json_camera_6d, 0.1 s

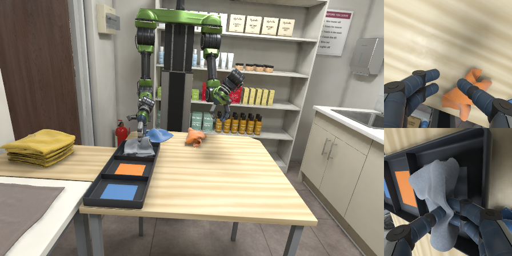R -266 61 1167, -6 96 -26, -5 26 97, 0, tips 0 -11 144, 12 6 146, -12 6 145. L 144 -47 1223, -7 94 34, -93 6 -35, 25, tips 0 21 145, 12 -20 147, -12 -20 147. Base. Camera 534, 8 -94 -34
{"right": {"position": [-0.266, 0.061, 1.167], "rotation": [-0.997, -0.067, -0.034, -0.050, 0.256, 0.965], "gripper": 0.000, "thumb": [0.000, -0.011, 0.144], "index": [0.012, 0.006, 0.146], "middle": [-0.012, 0.006, 0.145]}, "left": {"position": [0.144, -0.047, 1.223], "rotation": [0.352, 0.345, -0.870, -0.933, 0.059, -0.354], "gripper": 0.025, "thumb": [0.000, 0.021, 0.145], "index": [0.012, -0.020, 0.147], "middle": [-0.012, -0.020, 0.147]}, "base": [0.000, 0.000, 0.000]}

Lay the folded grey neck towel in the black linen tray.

{"right": {"position": [-0.267, 0.063, 1.164], "rotation": [-0.997, -0.068, -0.036, -0.052, 0.258, 0.965], "gripper": 0.000, "thumb": [0.000, 0.011, 0.132], "index": [0.012, -0.011, 0.137], "middle": [-0.012, -0.012, 0.136]}, "left": {"position": [0.145, -0.047, 1.223], "rotation": [0.352, 0.345, -0.870, -0.933, 0.058, -0.354], "gripper": 0.025, "thumb": [0.000, 0.022, 0.145], "index": [0.012, -0.020, 0.146], "middle": [-0.012, -0.020, 0.147]}, "base": [0.000, 0.000, 0.000]}
